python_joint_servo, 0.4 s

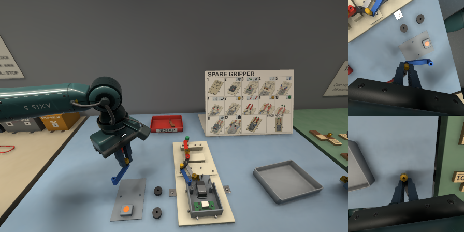R joints 76 98 -83 98 -90 82 -8, 331 -559 32, 1 -1 -100, 15 -99 1, 11. L joints 102 38 -95 113 -80 88 -57, 400 121 111, 0 -1 -100, -76 65 0, 12. Torso joints 294. Base. Camera 118 -5 443, 84 -5 -54, -6 -100 0
right.servo_j([1.329, 1.702, -1.452, 1.706, -1.565, 1.432, -0.140])
right.gripper.move(0.011)
left.servo_j([1.783, 0.670, -1.655, 1.974, -1.395, 1.544, -0.988])
left.gripper.move(0.012)
torso.move(0.294)
base.move(0.000, 0.000, 0.000)

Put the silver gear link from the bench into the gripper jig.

right.servo_j([1.421, 1.685, -1.368, 1.782, -1.549, 1.610, -0.262])
right.gripper.move(0.000)
left.servo_j([1.782, 0.670, -1.655, 1.974, -1.396, 1.543, -0.988])
left.gripper.move(0.000)
torso.move(0.295)
